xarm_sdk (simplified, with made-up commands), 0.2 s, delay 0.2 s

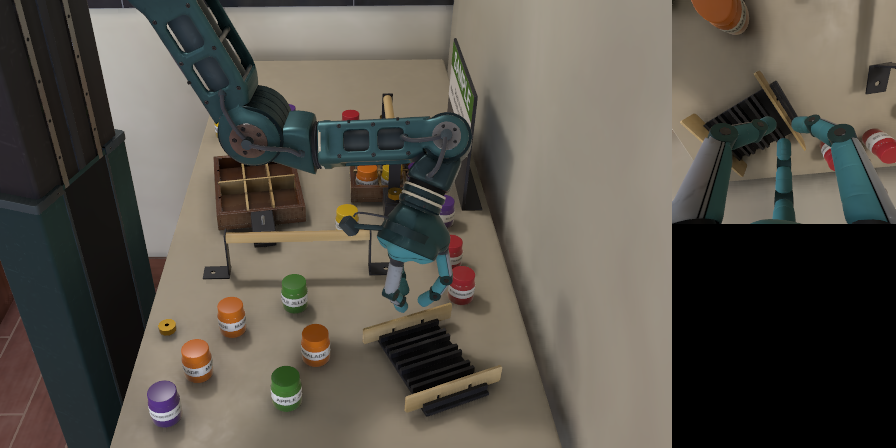R 454 10 919, 0 0 -100, 33 94 0, 23, tips 0 -20 152, 17 10 152, -17 10 153. Base. Camera 608 -783 1632, -26 77 -59, 95 31 -1
arm.set_servo_cartesian([454.4, 10.1, 919.0, 179.9, 0.0, 160.5])
arm.set_gripper_position(132)
arm.move_thumb(0.0, -19.8, 152.4)
arm.move_index(17.1, 9.9, 152.5)
arm.move_middle(-17.2, 9.9, 153.0)
base.move(0.0, 0.0, 0.0)

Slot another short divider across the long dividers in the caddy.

arm.set_servo_cartesian([454.6, 10.1, 914.3, 180.0, 0.0, 160.8])
arm.move_thumb(0.0, -19.1, 152.9)
arm.move_index(16.9, 9.6, 152.4)
arm.move_middle(-17.7, 10.0, 152.9)
base.move(0.3, 0.0, 0.0)
